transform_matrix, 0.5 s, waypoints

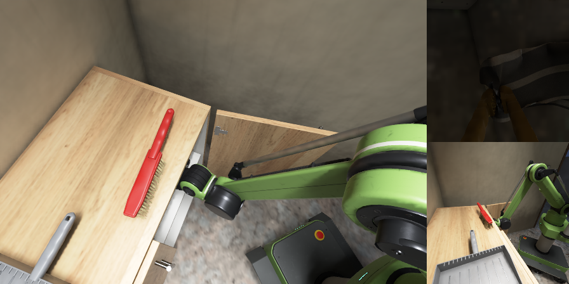R 743 549 553, 55 56 -63, -44 -45 -78, 3. Camera 428 497 1384, 36 -26 -90, -43 -90 9
matrix: 0.716 -0.435 0.545 0.743 -0.698 -0.449 0.558 0.549 0.002 -0.780 -0.625 0.553; gripper: 0.003

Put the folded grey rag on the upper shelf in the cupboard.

matrix: 0.717 -0.471 0.513 0.776 -0.697 -0.486 0.527 0.584 0.001 -0.736 -0.677 0.510; gripper: 0.006
